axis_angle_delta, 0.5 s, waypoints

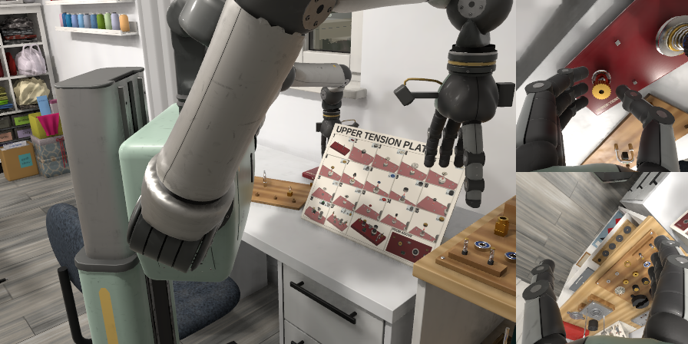R 467 -131 376, 0 0 -100, 0 100 0, 126, tips 0 -75 145, 23 74 147, 0 74 147, -23 74 147. L 320 810 74, 0 0 -100, 5 -100 0, 37, tips 0 28 145, 23 -26 147, 0 -26 147, -23 -26 146. Base. Camera 260 -788 629, -12 93 -35, 99 11 -4

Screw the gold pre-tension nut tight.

right position: 0.0 0.0 0.0; rotation: 0.65 -0.76 0.01 0.1
left position: 0.0 0.0 0.0; rotation: -0.03 -0.10 0.99 0.1; gripper: 2.7; thumb: 0.0 -0.6 0.0; index: 0.0 0.5 0.0; middle: 0.0 0.5 0.0; ring: 0.0 0.6 0.1
base: 0.0 0.0 0.0
